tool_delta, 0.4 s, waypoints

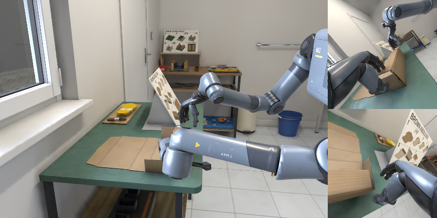R 112 405 1120, 1 100 -1, -64 1 77, 60, tips 17 8 123, 27 85 125, 6 85 124, -16 85 121. L 24 424 800, -8 80 59, 10 60 -79, 43, tips 17 -17 123, 26 -76 125, 6 -77 125, -15 -78 121. Base. Camera 489, 0 29 96, 100 1 0

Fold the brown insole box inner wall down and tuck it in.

R512500536500500500499t500500500i500500500m500500500r500499499 L501503504499501500498t500500500i500499500m500506499r500500500 B500500500
